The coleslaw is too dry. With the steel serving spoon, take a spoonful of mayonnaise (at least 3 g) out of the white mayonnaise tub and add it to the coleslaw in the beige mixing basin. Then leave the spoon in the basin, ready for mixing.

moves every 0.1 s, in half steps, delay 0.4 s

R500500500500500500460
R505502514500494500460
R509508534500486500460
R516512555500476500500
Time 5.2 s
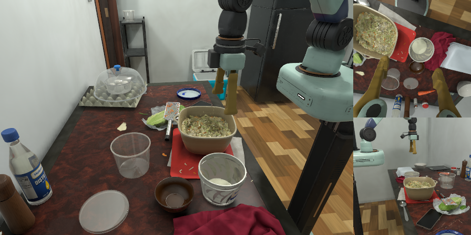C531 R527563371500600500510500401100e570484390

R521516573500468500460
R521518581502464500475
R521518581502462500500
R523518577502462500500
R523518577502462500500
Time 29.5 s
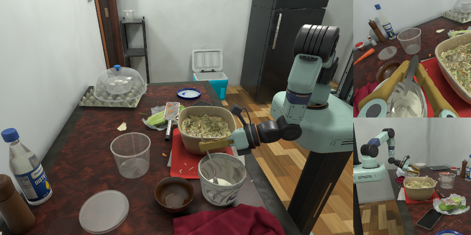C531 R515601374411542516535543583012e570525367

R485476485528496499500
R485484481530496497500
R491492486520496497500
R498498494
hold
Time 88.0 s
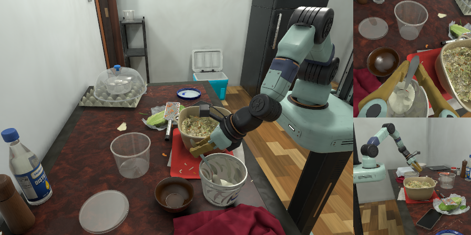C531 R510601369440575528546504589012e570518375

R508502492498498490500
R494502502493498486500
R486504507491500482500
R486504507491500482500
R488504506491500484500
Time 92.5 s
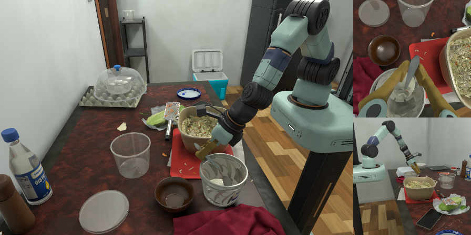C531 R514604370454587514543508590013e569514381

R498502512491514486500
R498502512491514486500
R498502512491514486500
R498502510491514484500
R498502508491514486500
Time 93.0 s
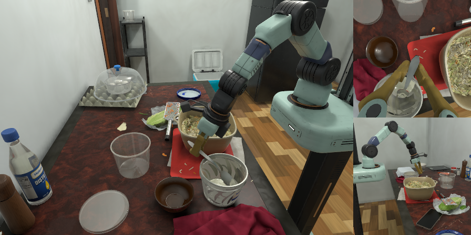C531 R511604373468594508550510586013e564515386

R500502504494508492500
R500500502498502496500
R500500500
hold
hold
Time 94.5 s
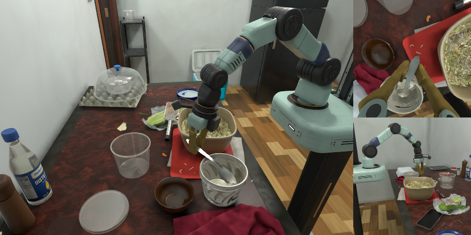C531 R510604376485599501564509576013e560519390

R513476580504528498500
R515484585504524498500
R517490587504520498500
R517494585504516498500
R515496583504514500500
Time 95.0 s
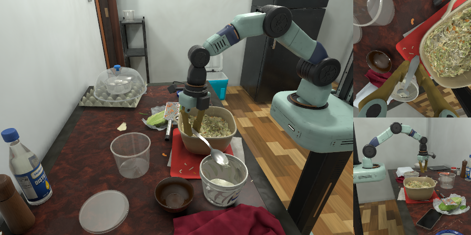C531 R509596389494600493580509559013e559517399

R515496583504514500500
R515498581504512500500
R517498581504512500500
R517498581504512500500
R515498579504512500500
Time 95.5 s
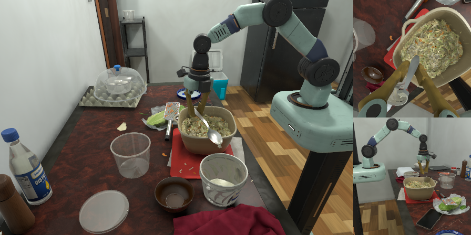C531 R513593414494600496590507543013e563513411

R512498564504510500500
R510500546504508500500
R505500526
hold
hold
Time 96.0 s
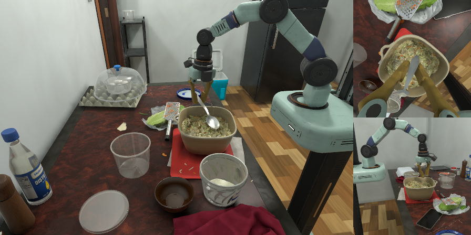C531 R517592433493600497594507533013e565513418

hold
hold
hold
hold
hold
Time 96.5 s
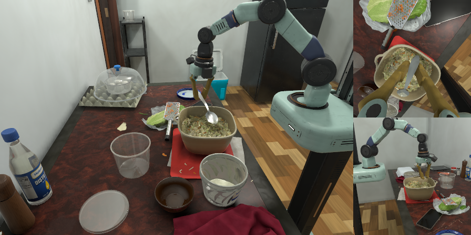C531 R518592439493600500595506530013e565513420

hold
hold
hold
hold
hold
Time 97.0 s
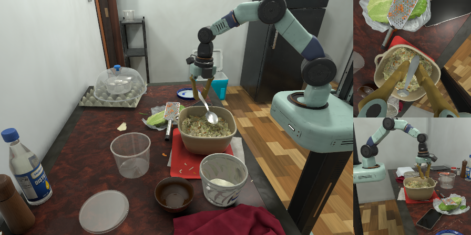C531 R518592439493600500595506530013e565513420

hold
R500500502508500504500
R500500506516502507500
R502502506524502509500
R504502506530502511500
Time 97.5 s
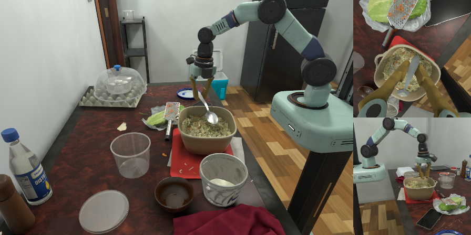C531 R518592439493600500595506530013e565513420

R504500502532502511500
R504498498532502511500
R504494490532500511500
R505492484530500509500
R505492484524500507500
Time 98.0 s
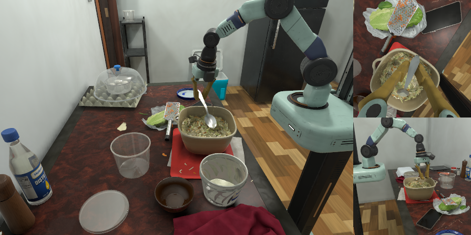C531 R519593440487598517595507530013e568510416

R502494488518500505500
R500498494
R500500498
hold
hold
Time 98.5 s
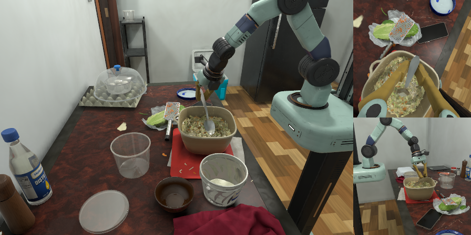C531 R520591438479588543594507532013e571506408

hold
hold
hold
hold
hold
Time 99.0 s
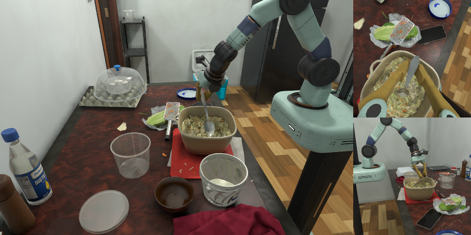C531 R520591437478586546594507532013e571506407

hold
hold
R504492492508500502500
R505486484518500505500
R507482476526500507500
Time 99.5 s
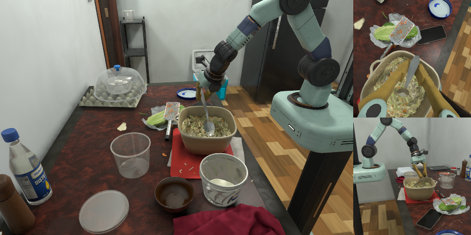C531 R520591437478586546594507532013e571506407

R507480470530500507500
R507478466530500507500
R509480468530500507500
R507486474524500507500
R505492480518502505500
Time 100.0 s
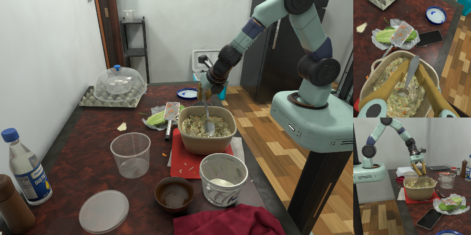C531 R521588434475579556594506533013e571506403

R504496490
R502498498502500500500
hold
hold
hold
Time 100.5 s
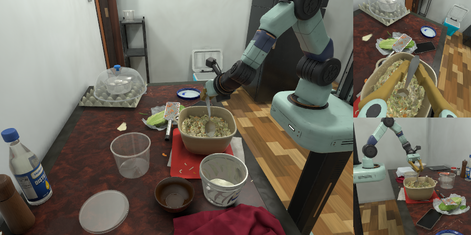C531 R523584426471561574594503534013e570508393

hold
hold
hold
hold
hold
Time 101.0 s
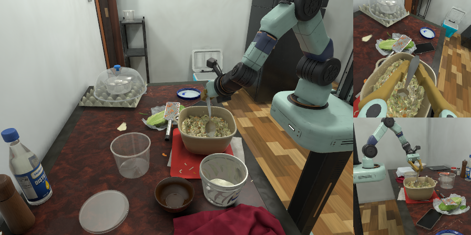C531 R523584425471560574594503534013e570508393

hold
hold
hold
hold
hold
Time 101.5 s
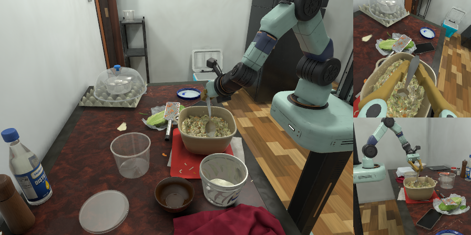C531 R523584425471560574594503534013e570508393

hold
hold
hold
hold
hold
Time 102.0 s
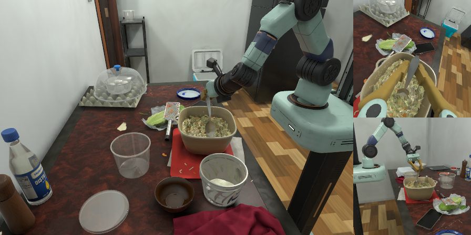C531 R523584425471560574594503534013e570508393

hold
hold
hold
hold
hold
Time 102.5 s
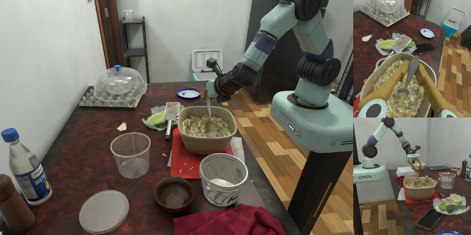C531 R523584425471560574594503534013e570508393

hold
hold
hold
hold
hold
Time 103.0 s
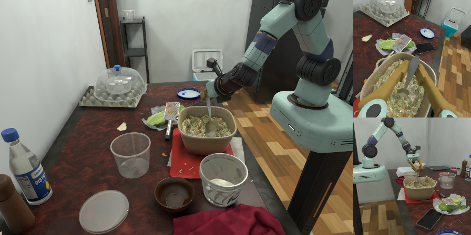C531 R523584425471560574594503534013e570508393

hold
hold
hold
hold
hold
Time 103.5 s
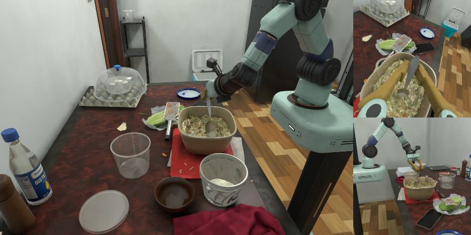C531 R523584425471560574594503534013e570508393

hold
hold
hold
hold
hold
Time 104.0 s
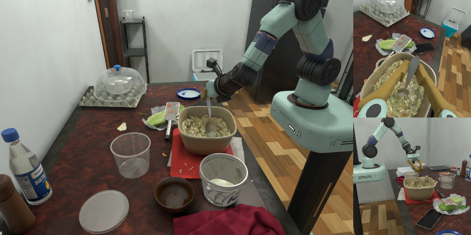C531 R523584425471560574594503534013e570508393

hold
hold
hold
hold
hold
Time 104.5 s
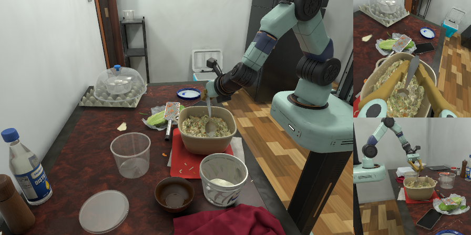C531 R523584425471560574594503534013e570508393

hold
hold
hold
hold
hold
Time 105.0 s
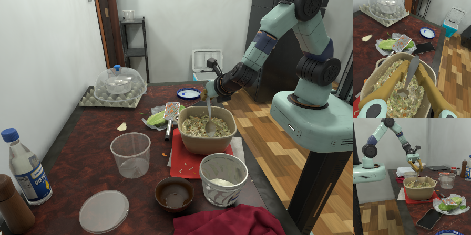C531 R523584425471560574594503534013e570508393

hold
hold
hold
hold
hold
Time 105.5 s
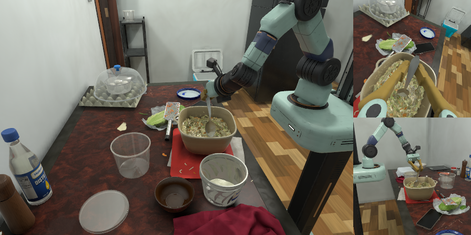C531 R523584425471560574594503534013e570508393

hold
hold
hold
hold
hold
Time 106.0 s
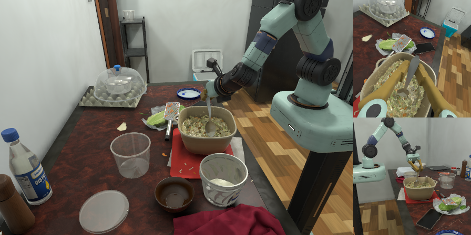C531 R523584425471560574594503534013e570508393

hold
hold
hold
hold
hold
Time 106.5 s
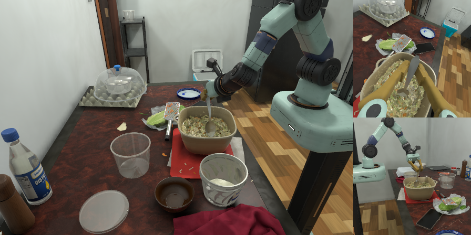C531 R523584425471560574594503534013e570508393

hold
hold
hold
hold
hold
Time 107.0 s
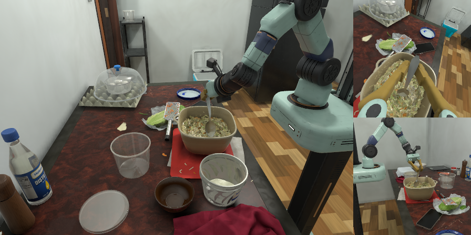C531 R523584425471560574594503534013e570508393

hold
hold
hold
hold
hold
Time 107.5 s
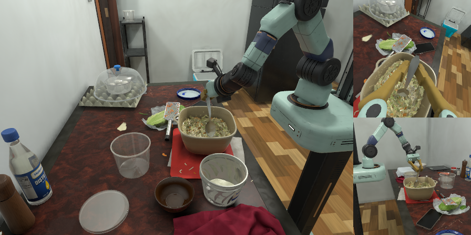C531 R523584425471560574594503534013e570508393

hold
hold
hold
hold
hold
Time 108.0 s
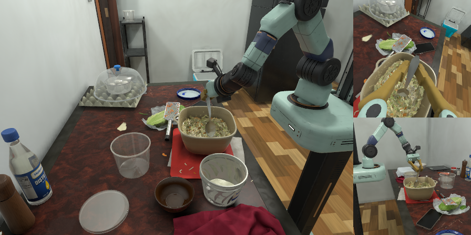C531 R523584425471560574594503534013e570508393

hold
hold
hold
hold
hold
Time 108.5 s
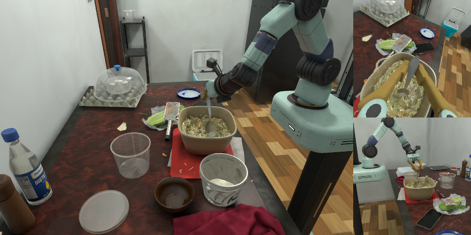C531 R523584425471560574594503534013e570508393

hold
hold
hold
hold
hold
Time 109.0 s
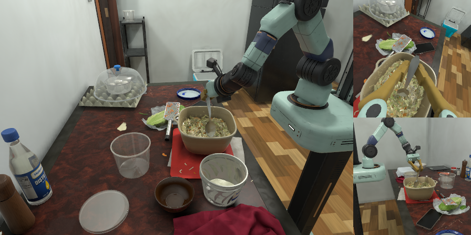C531 R523584425471560574594503534013e570508393

hold
hold
hold
hold
hold
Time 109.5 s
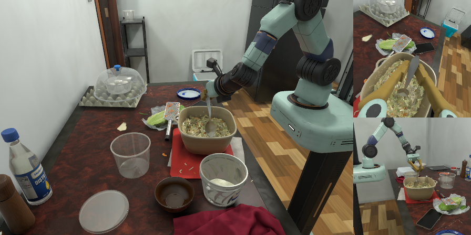C531 R523584425471560574594503534013e570508393

hold
R498480504496500500500
R496456506490498498500
R494438502486496495500
R492432490486492495500
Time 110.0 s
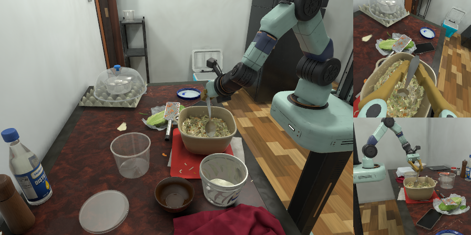C531 R523584425471560574594503534013e570508393

R488444458490484496500
R487464428494478498500
R486482408498474498500
R486492400498472498500
R486498398498472500500
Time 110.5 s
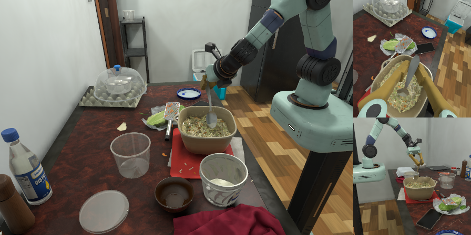C531 R522572425470568567593504537013e579502398

R488502398498472500500
R490504398498472500500
R488508398498470500500
R486520400496470498500
R484536409496468498500
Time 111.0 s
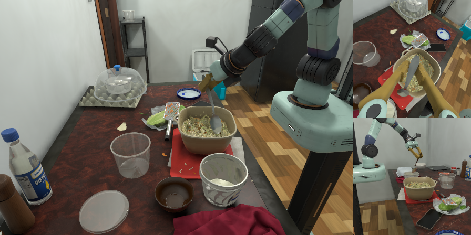C531 R518566402457570557582504557013e582502393

R481560435494470496500
R479582463492474494500
R477596485492478494500
R478596495494480494500
R484580499494484494500
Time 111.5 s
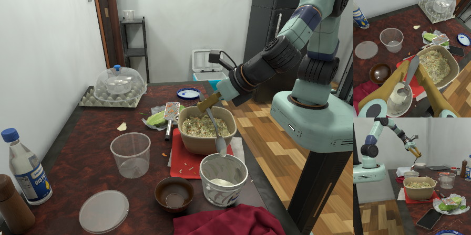C531 R514570376444571543564504576013e580506383

R490558500494488496500
R498532500
R502512502500498498500
hold
hold
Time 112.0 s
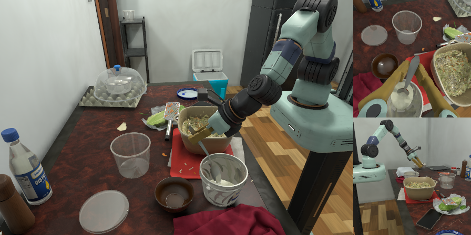C531 R508592371441576528549506587013e572513379

hold
hold
R500500500
hold
hold
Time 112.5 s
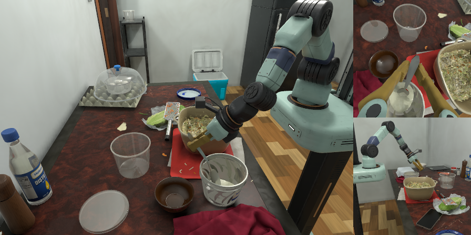C531 R508596371441577526547506588013e570515379

hold
hold
hold
hold
hold
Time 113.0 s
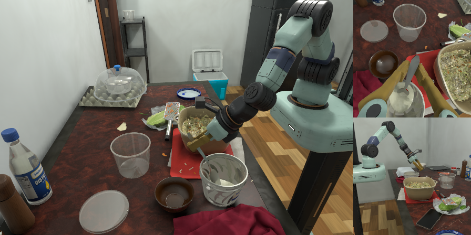C531 R508596371441577526547506588013e570515379

hold
hold
hold
hold
hold
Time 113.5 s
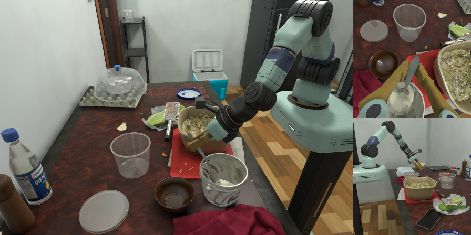C531 R508596371441577526547506588013e570515379

hold
hold
hold
hold
hold
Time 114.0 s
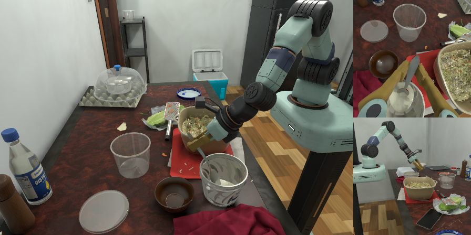C531 R508596371441577526547506588013e570515379

hold
hold
hold
hold
hold
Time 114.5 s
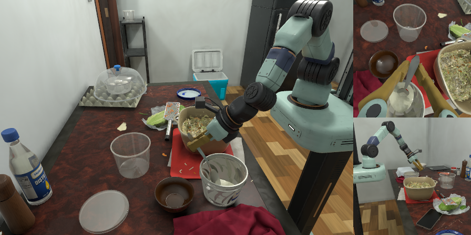C531 R508596371441577526547506588013e570515379

hold
hold
hold
hold
hold
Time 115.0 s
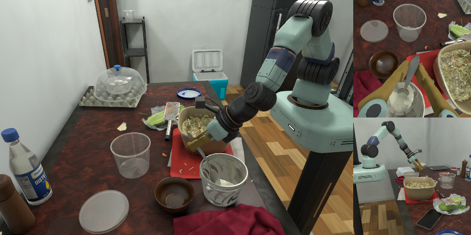C531 R508596371441577526547506588013e570515379

hold
hold
hold
hold
hold
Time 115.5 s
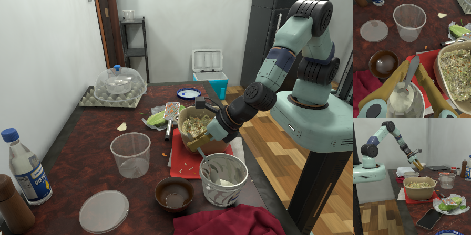C531 R508596371441577526547506588013e570515379

hold
hold
hold
hold
hold
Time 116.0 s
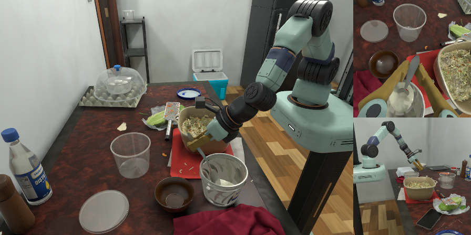C531 R508596371441577526547506588013e570515379

hold
hold
hold
hold
hold
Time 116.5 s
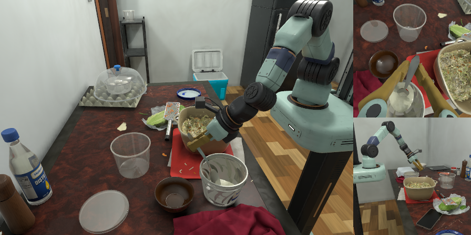C531 R508596371441577526547506588013e570515379

hold
hold
hold
hold
hold
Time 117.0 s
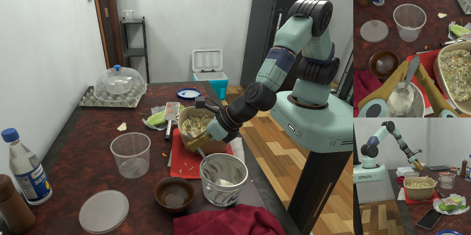C531 R508596371441577526547506588013e570515379

hold
hold
hold
hold
hold
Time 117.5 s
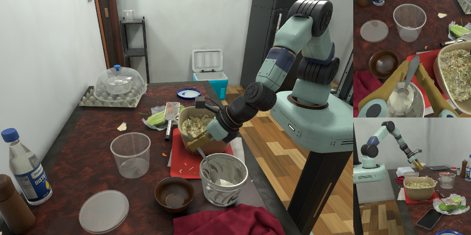C531 R508596371441577526547506588013e570515379

hold
hold
hold
hold
hold
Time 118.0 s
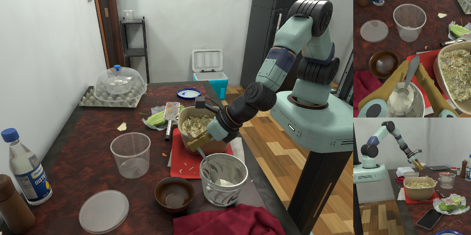C531 R508596371441577526547506588013e570515379

hold
hold
hold
hold
hold
